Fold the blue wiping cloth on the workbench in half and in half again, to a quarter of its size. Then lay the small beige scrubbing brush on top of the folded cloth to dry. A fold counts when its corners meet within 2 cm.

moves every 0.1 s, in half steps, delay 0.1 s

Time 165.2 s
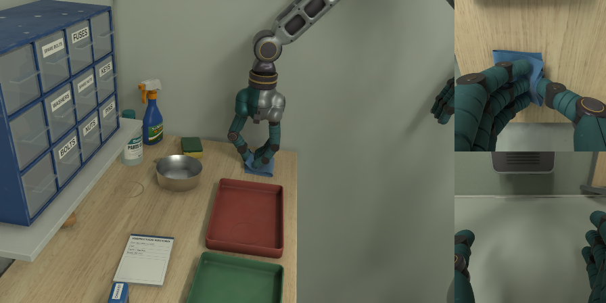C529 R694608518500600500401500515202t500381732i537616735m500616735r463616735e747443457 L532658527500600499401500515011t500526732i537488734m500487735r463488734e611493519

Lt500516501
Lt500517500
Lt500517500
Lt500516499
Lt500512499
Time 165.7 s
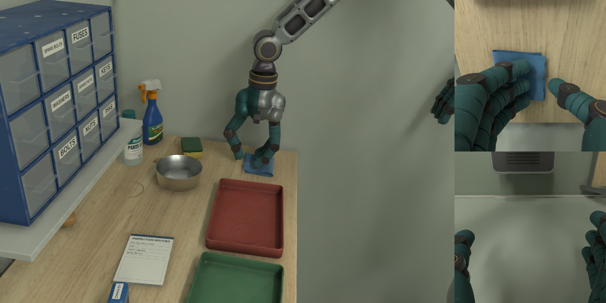C529 R694608518500600500401500515202t500381732i537616735m500616735r463616735e747443457 L532658527500600499401500515035t500551732i537488734m500487735r463488734e611493519

Lt500507500
hold
hold
L495472497500502500500
L488450495501508498500
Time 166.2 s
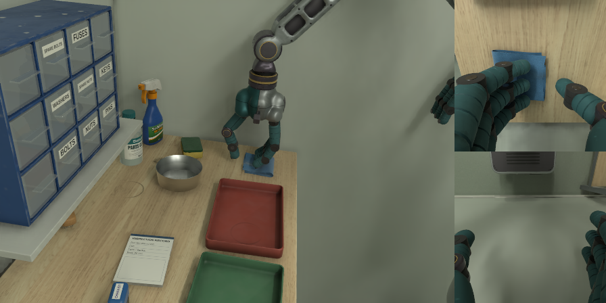C529 R694608518500600500401500515202t500381732i537616735m500616735r463616735e747443457 L532658527500600499401500515047t500562732i537488734m500487735r463488734e611493519

L481452488505526495500
L474476478508546490500
L466490474509560487500
L462492473511566485500
L464490474511568485500
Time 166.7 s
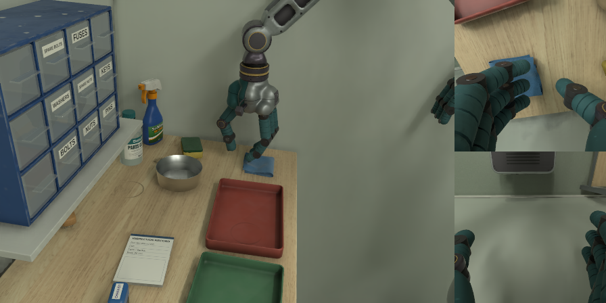C529 R695608518500600500401500515202t500381732i537616735m500616735r463616735e747443457 L527651524506600503410504544047t500562732i537488734m500487735r463488734e601487511

L464490472513568484500
L464490472513568486500
L464492472513568486500
L464492474513568486500
L464492474511566487500
